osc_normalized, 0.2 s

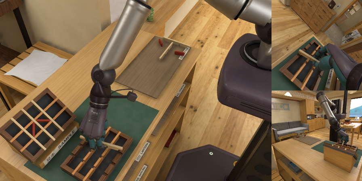R 438 341 69, 0 0 -100, -19 98 0, 5, tips 15 37 124, 24 56 126, 6 56 125, -10 42 59, -22 41 53. Base. Camera 120 689 810, 32 -61 -73, -88 -47 0

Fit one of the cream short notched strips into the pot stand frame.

[0.019, 0.189, -0.028, -0.015, 0.007, -0.161, 1.00, 0.000, 0.000, 0.000, 0.000, 0.000, 0.000, 0.000, 0.000, 0.000, 0.000, 0.000, 0.000, 0.000, 0.000, 0.000, 0.000, 0.000, 0.000]
